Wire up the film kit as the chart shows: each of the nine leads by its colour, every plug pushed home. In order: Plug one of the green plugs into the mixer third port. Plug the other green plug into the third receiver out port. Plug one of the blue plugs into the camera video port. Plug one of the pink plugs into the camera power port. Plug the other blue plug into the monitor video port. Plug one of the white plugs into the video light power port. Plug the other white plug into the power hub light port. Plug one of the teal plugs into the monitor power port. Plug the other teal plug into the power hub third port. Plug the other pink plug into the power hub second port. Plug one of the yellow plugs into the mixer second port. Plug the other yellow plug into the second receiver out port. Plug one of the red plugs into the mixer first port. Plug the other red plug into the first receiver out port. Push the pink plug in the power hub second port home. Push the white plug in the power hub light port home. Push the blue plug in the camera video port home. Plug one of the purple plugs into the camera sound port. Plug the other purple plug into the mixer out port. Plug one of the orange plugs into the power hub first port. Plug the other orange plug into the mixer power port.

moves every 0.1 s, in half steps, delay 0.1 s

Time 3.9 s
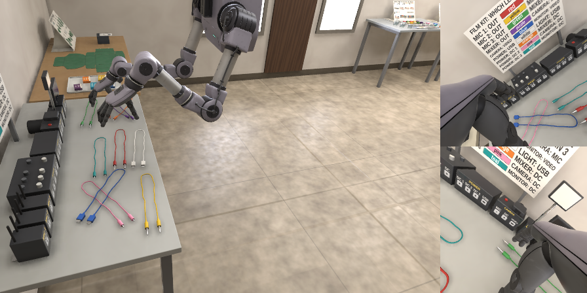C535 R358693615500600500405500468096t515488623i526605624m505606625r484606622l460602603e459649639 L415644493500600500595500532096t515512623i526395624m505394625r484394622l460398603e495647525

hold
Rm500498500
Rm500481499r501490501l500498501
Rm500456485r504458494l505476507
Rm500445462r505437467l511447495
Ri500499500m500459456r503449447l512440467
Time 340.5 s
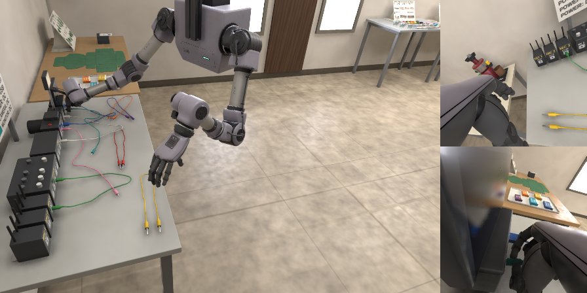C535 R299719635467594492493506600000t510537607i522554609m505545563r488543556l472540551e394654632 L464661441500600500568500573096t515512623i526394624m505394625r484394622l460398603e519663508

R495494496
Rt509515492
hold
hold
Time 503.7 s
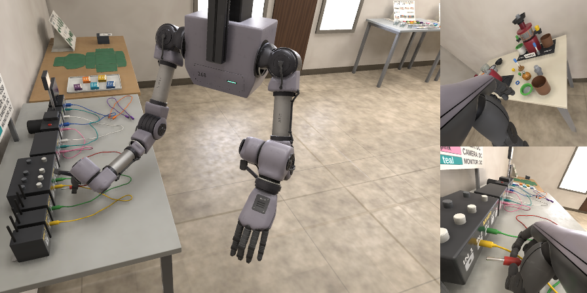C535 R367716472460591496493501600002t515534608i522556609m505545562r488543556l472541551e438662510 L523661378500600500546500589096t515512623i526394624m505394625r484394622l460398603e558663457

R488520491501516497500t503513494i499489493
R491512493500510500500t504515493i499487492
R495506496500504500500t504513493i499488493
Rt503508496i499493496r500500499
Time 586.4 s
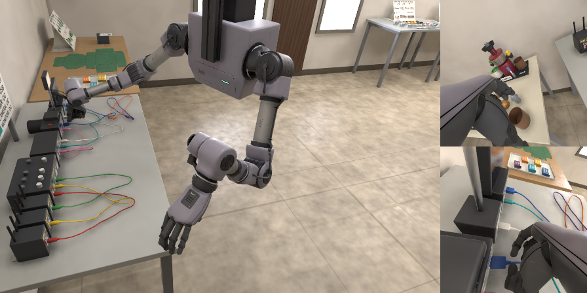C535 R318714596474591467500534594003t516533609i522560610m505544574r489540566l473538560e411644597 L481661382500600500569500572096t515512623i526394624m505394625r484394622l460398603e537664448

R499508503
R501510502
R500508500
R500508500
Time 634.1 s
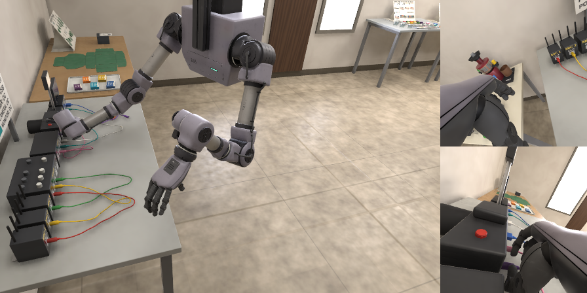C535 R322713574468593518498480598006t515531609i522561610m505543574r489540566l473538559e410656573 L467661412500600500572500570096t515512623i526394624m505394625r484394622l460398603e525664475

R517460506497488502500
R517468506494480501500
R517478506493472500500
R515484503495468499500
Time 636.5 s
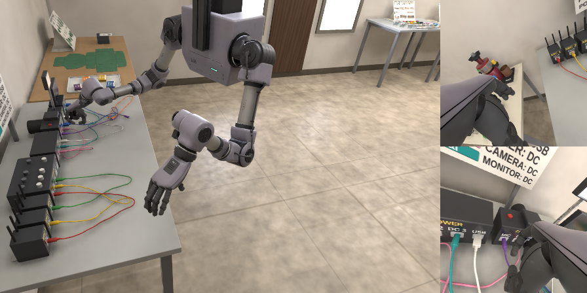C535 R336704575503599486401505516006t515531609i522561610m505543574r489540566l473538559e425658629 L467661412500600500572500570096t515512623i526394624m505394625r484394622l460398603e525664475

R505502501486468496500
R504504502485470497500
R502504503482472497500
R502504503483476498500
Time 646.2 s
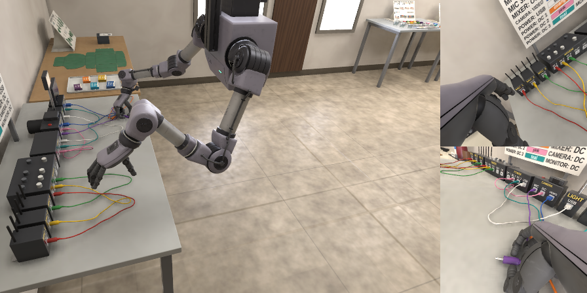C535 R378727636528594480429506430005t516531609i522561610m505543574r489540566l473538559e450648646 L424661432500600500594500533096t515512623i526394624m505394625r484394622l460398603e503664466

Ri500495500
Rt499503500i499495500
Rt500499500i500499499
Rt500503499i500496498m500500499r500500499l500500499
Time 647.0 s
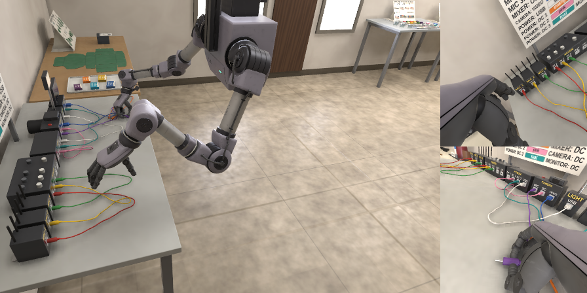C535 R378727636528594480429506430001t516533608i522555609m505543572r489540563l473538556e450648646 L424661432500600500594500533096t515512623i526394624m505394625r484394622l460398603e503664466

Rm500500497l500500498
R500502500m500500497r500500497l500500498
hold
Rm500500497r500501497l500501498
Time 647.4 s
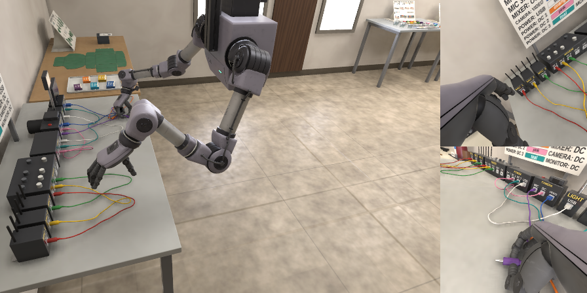C535 R378727636528594480429506430001t516533608i522555609m505543568r489540560l473538554e450648646 L424661432500600500594500533096t515512623i526394624m505394625r484394622l460398603e503664466

hold
hold
R500492500t501509497i499491496m500501500r500501500l500501500
R500484500t502515493i499486491m500501500
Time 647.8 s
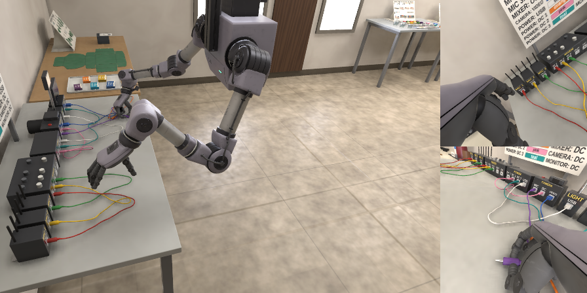C535 R378727636528594480429506430001t515533608i522555609m505544565r488542558l473539553e451648646 L424661432500600500594500533096t515512623i526394624m505394625r484394622l460398603e503664466

R500482500t503517492i499485490m500501499r500501499l500501499
R502482499t502512495i499490494m500501498
R502482499t503508497i500493496m500501497r500501498l500501498
R500484500
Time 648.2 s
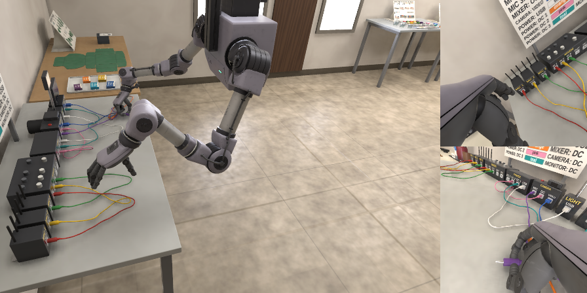C535 R378723636528594480429506430000t514534608i521554609m505545564r488543556l472540551e453648649 L424661432500600500594500533096t515512623i526394624m505394625r484394622l460398603e503664466

R498488501
Rt503508496
hold
hold
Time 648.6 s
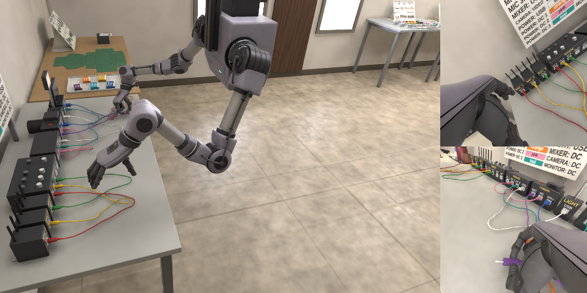C535 R378721637528594480429506430001t515534608i521554609m505545562r488543556l472540551e454647650 L424661432500600500594500533096t515512623i526394624m505394625r484394622l460398603e503664466

hold
R499498498502504499500
R499494498503510501500
R501488495504514502500
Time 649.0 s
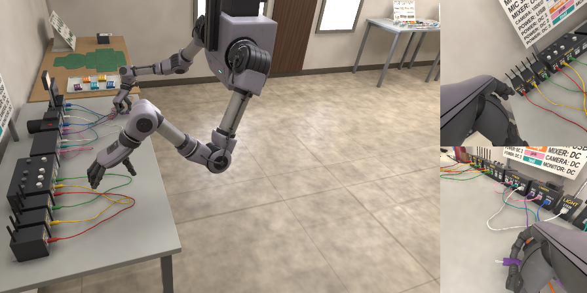C535 R377721636528594480427507432001t515534608i521554609m505545562r488543556l472540551e455647651 L424661432500600500594500533096t515512623i526394624m505394625r484394622l460398603e503664466

R502480492506520503500
R500474488505526504500
R500470484500530504500t503510496i499491495
R502470483496530500500t503512495i499490494
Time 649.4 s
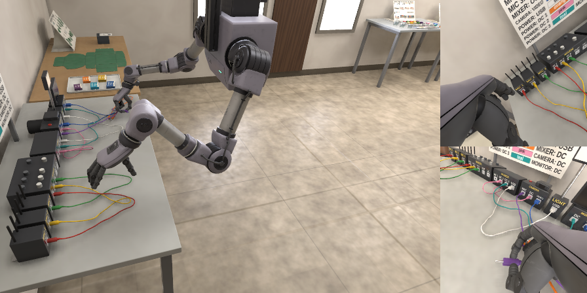C535 R377715634521595478415507447001t515534608i521554609m505545562r488543556l472540551e465646658 L424661432500600500594500533096t515512623i526394624m505394625r484394622l460398603e503664466

R502476483492530498500t503513493i499488492
R503484485490530494500t504515492i499487491
R504490486488530491500t504517491i499485490
R505494488488528488500t505518490i499484488
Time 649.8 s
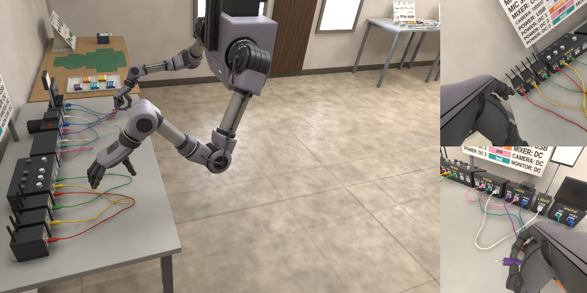C535 R378712630519593469407507465000t514535608i521554609m505545562r488543556l472540551e469644662 L424661432500600500594500533096t515512623i526394624m505394625r484394622l460398603e503664466

R506494490490528487500
R507494489491530489500t504514493i499487492
R508494490492530491500t504511495i499490494
R508496490493530492500t504509496i499492495
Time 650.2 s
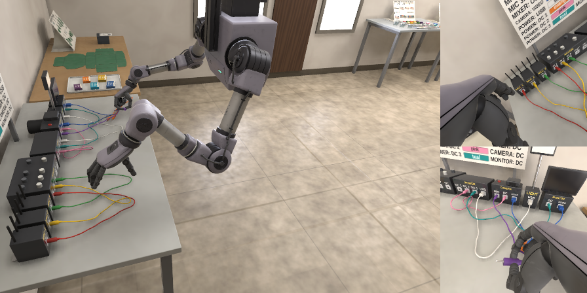C535 R379710627519588457402515488000t514535608i521554609m505545562r488543556l472540551e473643664 L424661432500600500594500533096t515512623i526394624m505394625r484394622l460398603e503664466

R507496489493530492500t504508496
R511496487493530492500i499492496
R512496488494532494500
R511496491494532494500t503510495i499491495
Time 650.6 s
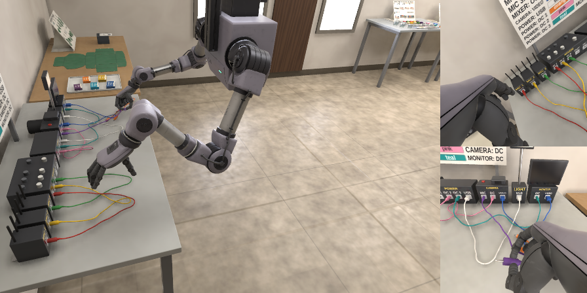C535 R381709625513585450402519507001t515534608i522554610m505545562r488543556l472540551e476644664 L424661432500600500594500533096t515512623i526394624m505394625r484394622l460398603e503664466

R508498490497532495500t503511494i499489493
R508498490499532494500t503510495i499490494
R510496489499532494500t503508496i499492495
R513496490500532496500t503509496i499491495
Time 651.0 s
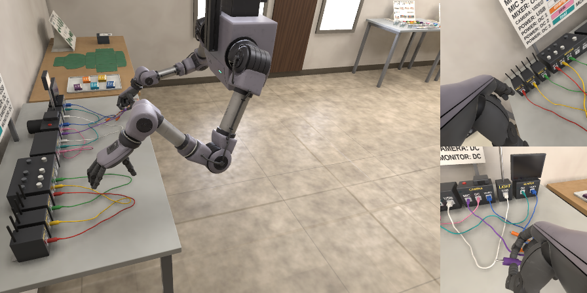C535 R383708622503584446409524533001t515534608i521554609m505545562r488543556l472540551e483647663 L424661432500600500594500533096t515512623i526394624m505394625r484394622l460398603e503664466

R513498490502532496500t503511494i499490493
R513498490502532496500t503511495i499491494
R512498493502532496500i499490494
R511500496504532495500t503509496i499492496
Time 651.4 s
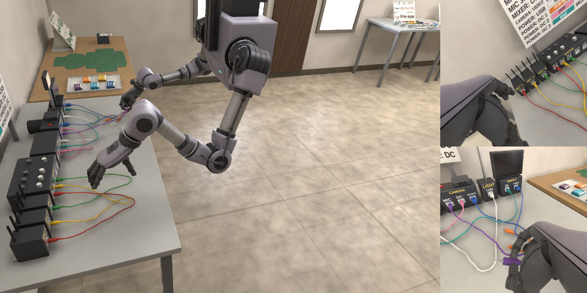C535 R385707621493585447418526551001t515534608i521554609m505545562r488543556l472540551e487651659 L424661432500600500594500534096t515512623i526394624m505394625r484394622l460398603e503664466

R510500494507532496500
R509498492507532496500t503511495i499491494
R509496492506532494500t503512494i499489493
R510498494506532494500t504514493i499487492
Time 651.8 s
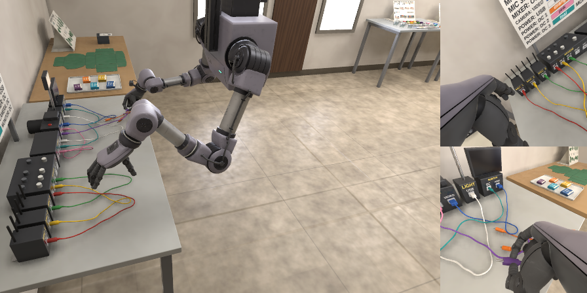C535 R387707620483587454436526573001t515534608i521554609m505545562r488543556l472540551e491659648 L424661432500600500594500534096t515512623i526394624m505394625r484394622l460398603e503664466

R510500494509532495500t504516491i499486490
R510500494510530494500t505518490i499484489
R509502495509528492500i499483488
R507500496509528492500
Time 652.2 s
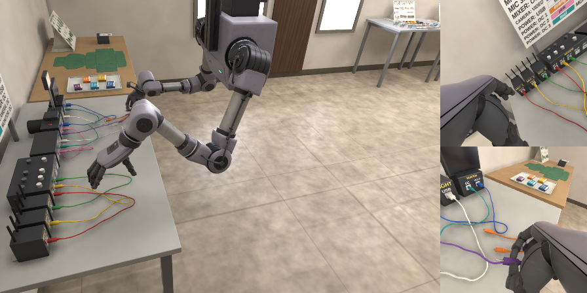C535 R389707619478590463453523585000t515535608i521554609m505545562r488543556l472540551e491665638 L424661432500600500594500534096t515512623i526394624m505394625r484394622l460398603e503664466

R507500496509524495500
R504500495507518496500
R502500496505512497500t504514493i499487492
Rt503509496i499492495r500500499
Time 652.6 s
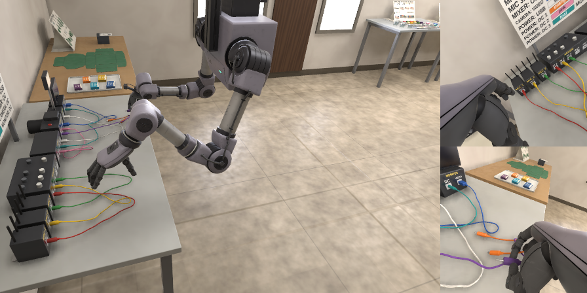C535 R390707619476593472469520593000t515534608i521554609m505545562r488543556l472540551e489669627 L424661432500600500594500534096t515512623i526394624m505394625r484394622l460398603e503664466

Rt503508496
hold
Rr500500501
B500500501
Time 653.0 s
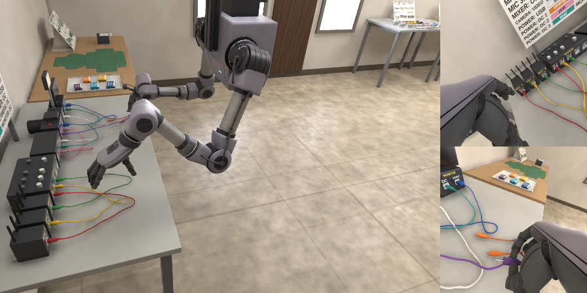C535 R390707618476593473470519593001t515534608i521554609m505545562r488543555l472540551e489670626 L424661432500600500594500533096t515512623i526394624m505394625r484394622l460398603e503664466

B502501508
B505504520
B508506535
B511509548
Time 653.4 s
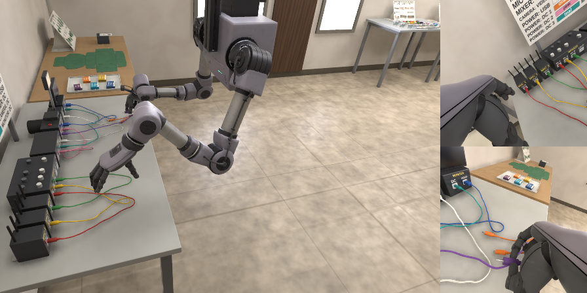C535 R385707609477593472465519592001t515534608i521554609m505545562r488543556l472540551e484670622 L430661425500600500592500539096t515512623i526394624m505394625r484394622l460398603e507664463

B513511559
B515512567
B516513571
B517513574
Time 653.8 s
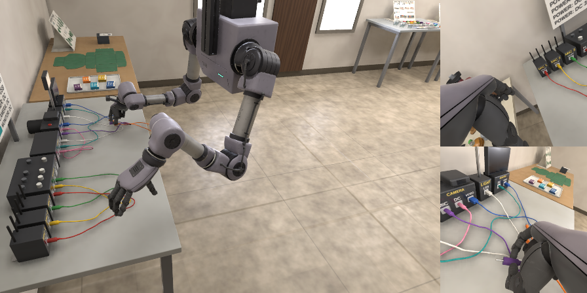C535 R373707575483593468448519583001t515534608i521554609m505545562r488543556l472540551e467670606 L452661403500600500583500556096t515512623i526394624m505394625r484394622l460398603e521664455

R501500497499500498500 B516513572
R501500502 B515512568
B513511559
B511509548
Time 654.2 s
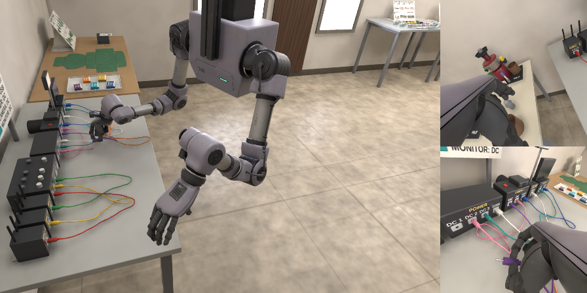C535 R367707537491593465432520571001t515534608i521554609m505545562r488543556l472540551e452670587 L479661385500600500570500572096t515512623i526394624m505394625r484394622l460398603e536664450

B508507537
B505504523
hold
hold
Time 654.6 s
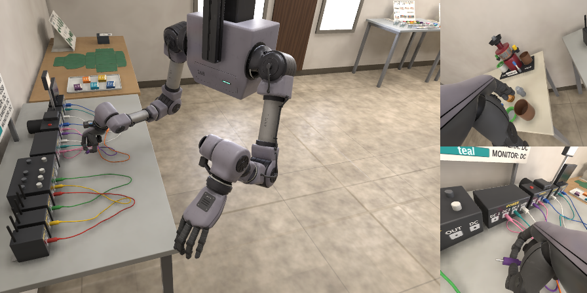C535 R367707522494593465427520565001t515534608i521554609m505545562r488543556l472540551e448670579 L491661379500600500564500577096t515512623i526394624m505394625r484394622l460398603e542664449

hold
hold
hold
hold
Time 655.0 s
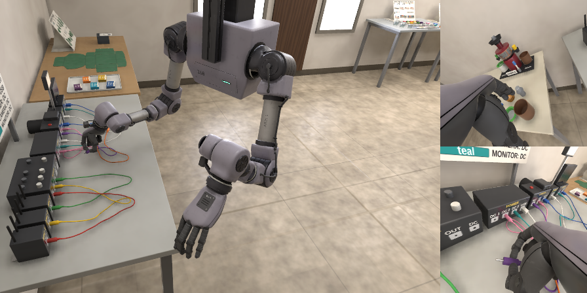C535 R367707523494593464427520565001t515534608i521554609m505545562r488543556l472540551e448670579 L491661380500600500564500577096t515512623i526394624m505394625r484394622l460398603e542664449

R501500497497504499500
R501500495497510499500
R501500490495516499500
R503502485495520499500
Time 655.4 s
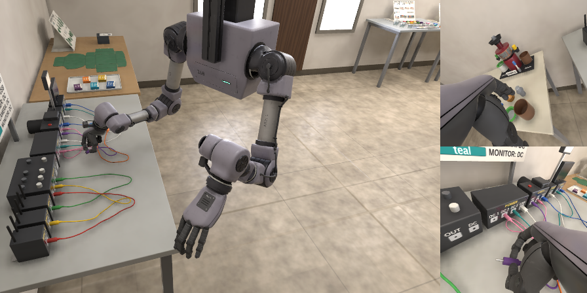C535 R367707522492593463430521569001t515534608i521554609m505545562r488543556l472540551e449670578 L491661380500600500564500577096t515512623i526394624m505394625r484394622l460398603e542664449

R501502481492526498500
R498504478492528498500
R497502479492528498500
R498502478492530495500
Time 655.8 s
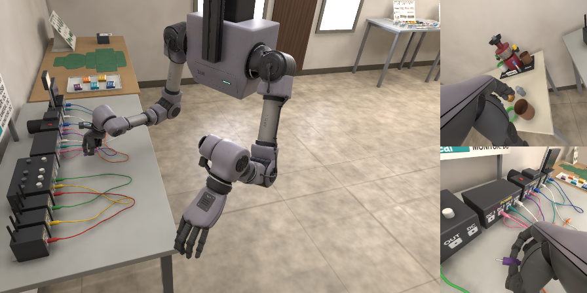C535 R367708517485590459447528580001t515534608i521554609m505545562r488543556l472540551e449672569 L491661380500600500564500577096t515512623i526394624m505394625r484394622l460398603e542664449

R496502477492530495500
R494502474494530497500
R491504473495530496500
R487508470497530495500
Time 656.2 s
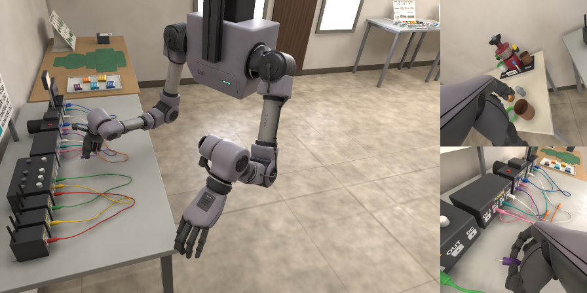C535 R365708512479589459468533589001t515534608i521554609m505545562r488543556l472540551e447672559 L491661380500600500564500577096t515512623i526394624m505394625r484394622l460398603e542664449

R480510470499530494500
R476512470502528492500
R469516472507526491500t503510495
R464520475508524490500t503509496i499492496
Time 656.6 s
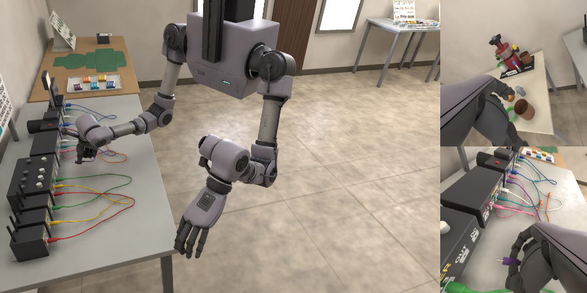C535 R360711506475591465489533594001t515534608i521554609m505545562r488543556l472540551e440669547 L491661380500600500564500577096t515512623i526394624m505394625r484394622l460398603e542664449

R465526479508516493500t503510495i499492495
R469530486505508497500t504512495i499490494
R480528493502502499500t504514493i499488492
R488520495t504515492i499487491
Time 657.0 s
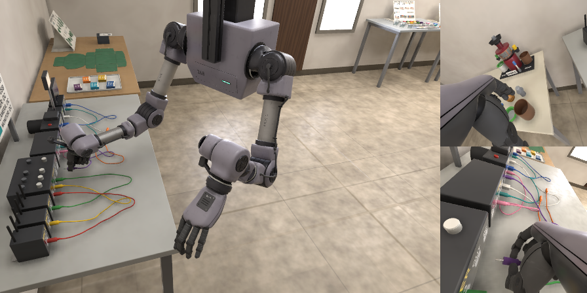C535 R353717502476593471498529596000t516534608i521554609m505545562r488543556l472540551e432665538 L491661380500600500564500577096t515512623i526394624m505394625r484394622l460398603e542664449

R495510499t504514493i499487492
Rt503509496i499492495r500500499
R500500500
hold
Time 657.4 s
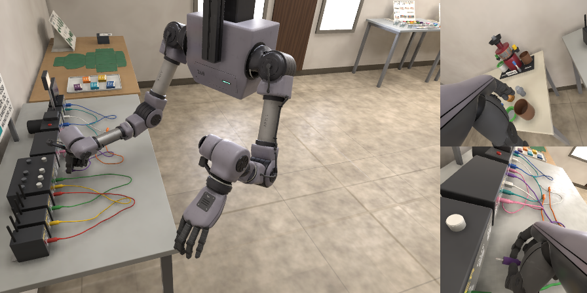C535 R353719502476593471498530595001t516534608i521554609m505545562r488543555l472540551e432665538 L491661380500600500564500577096t515512623i526394624m505394625r484394622l460398603e542664449

hold
hold
hold
hold
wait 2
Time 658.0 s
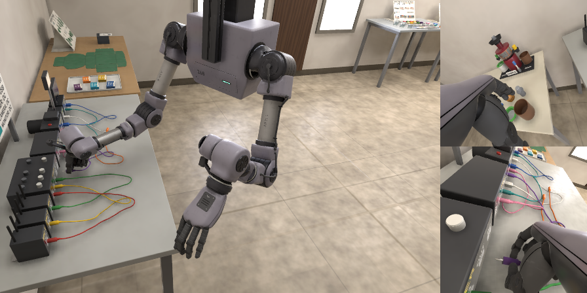C535 R353719502476593471498530595001t516534608i521554609m505545562r488543555l472540551e432665538 L491661380500600500564500577096t515512623i526394624m505394625r484394622l460398603e542664449

hold
R497500499501500497500
R492500498501500495500
R489498497501500495500
R491498496501500495500
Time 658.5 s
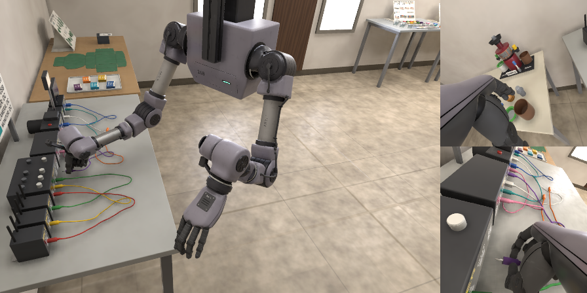C535 R352719502478593471498529596001t516534608i521554609m505545562r488543555l472540551e431664537 L491661380500600500564500577096t515512623i526394624m505394625r484394622l460398603e542664449

R494500497502500492500
R492498498502500492500
R489496497503500494500
R492498498501500495500
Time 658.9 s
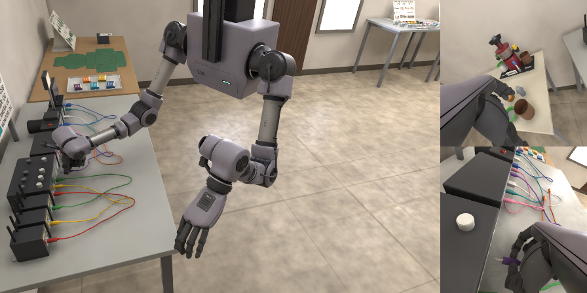C535 R350718501483595473500528596001t516534608i521554609m505545562r488543555l472540551e426661534 L491661380500600500564500577096t515512623i526394624m505394625r484394622l460398603e542664449

R494500497501500495500
R495498499503500494500
R496498498
hold
